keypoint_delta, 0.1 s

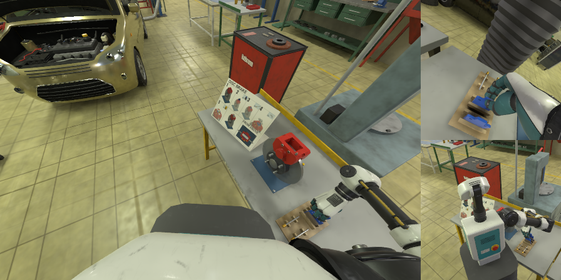R 471 683 93, 6 99 -16, -91 -1 -42, 0, tips 15 40 124, 24 55 125, 6 55 125, -10 40 64, -21 39 57. Base. Camera 1524, 0 81 59, 100 0 0

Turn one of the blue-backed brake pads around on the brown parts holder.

R501482500495500499504500503t502517493i498492497m499492496r500500497l501500498 B500500500
